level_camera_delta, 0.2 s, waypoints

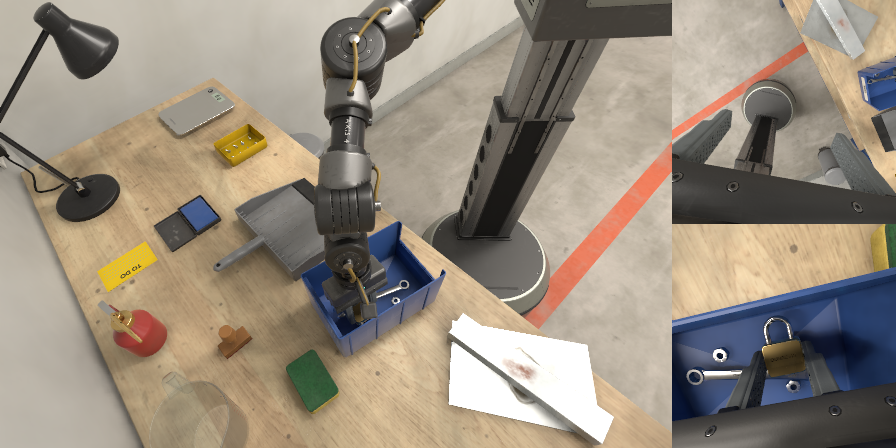R -4 694 288, 9 99 -14, -86 0 -51, 39. L 462 227 383, 0 100 0, -100 0 7, 110. Camera 735, -6 81 59, 100 8 0

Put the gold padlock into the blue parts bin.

R501516500499500500490 L501500500500500500500
